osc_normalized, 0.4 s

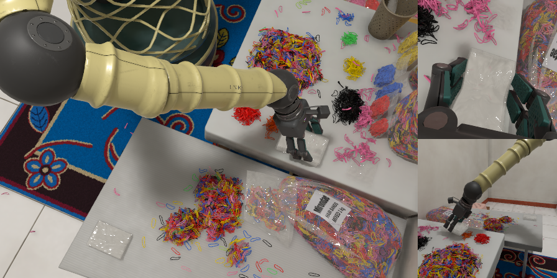R 723 241 38, 42 36 -83, 67 -74 1, 74. Camera 892 -132 892, -31 15 -94, 39 92 2

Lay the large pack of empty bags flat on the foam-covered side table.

[0.038, -0.030, 0.258, 0.000, 0.000, 0.000, -0.22]
